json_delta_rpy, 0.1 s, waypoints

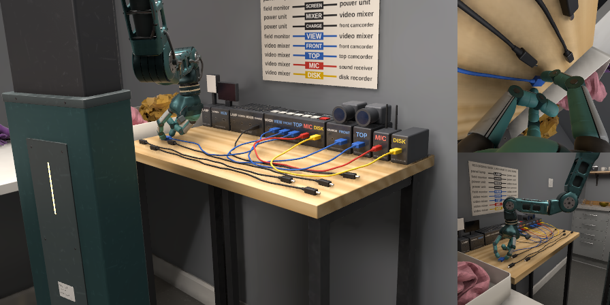R 411 219 13, -2 57 -82, -3 82 58, 34, tips 0 29 106, 20 12 152, -20 12 152. Base. Camera -724 -786 355, 79 55 -26, 56 -83 -5

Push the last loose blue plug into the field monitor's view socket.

{"arm": {"position": {"x": -0.4, "y": -0.3, "z": -2.1}, "rotation": {"roll": 0.0, "pitch": 0.3, "yaw": -0.9}, "grip": 0.22, "thumb": {"thumb_x": 0.0, "thumb_y": -0.1, "thumb_z": 0.2}, "index": {"index_x": 0.1, "index_y": 0.0, "index_z": 0.0}, "middle": {"middle_x": 0.2, "middle_y": -0.2, "middle_z": 0.2}}, "base": {"forward": -0.3, "left": 0.0, "turn_left": 0.0}}
